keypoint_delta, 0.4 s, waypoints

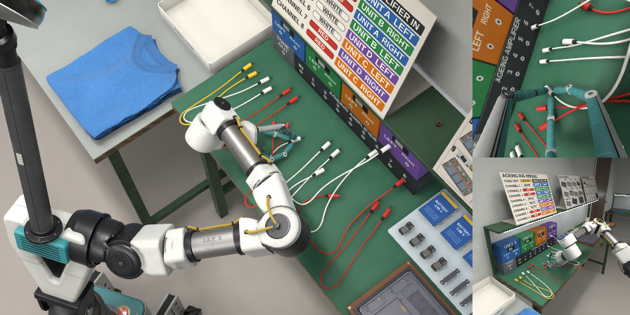R -9 1816 985, 73 64 24, -61 77 -20, 12, tips 0 -14 199, 12 5 199, -10 5 199. Base. Camera 1829, -8 89 46, 100 9 0

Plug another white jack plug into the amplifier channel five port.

R501503501503496500497503498t500489500i480494493m520493492
